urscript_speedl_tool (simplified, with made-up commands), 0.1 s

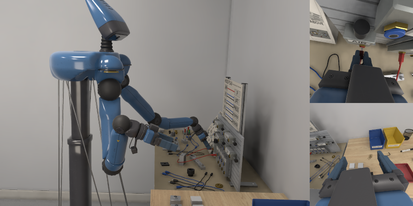R 81 383 1238, 92 37 12, 13 0 -99, 94. L 412 693 2182, 54 84 0, -1 0 -100, 14. Base. Camera 785, 1 17 99, 100 -3 0

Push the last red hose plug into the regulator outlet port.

right: speedl(in_tool([0.000, 0.000, 0.000, 0.00, 0.00, 0.00]), a=5)
right: rq_move(0)
left: speedl(in_tool([0.000, 0.000, 0.000, 0.00, 0.00, 0.00]), a=5)
left: rq_move(255)
set_base([0.000, 0.000, 0.00])
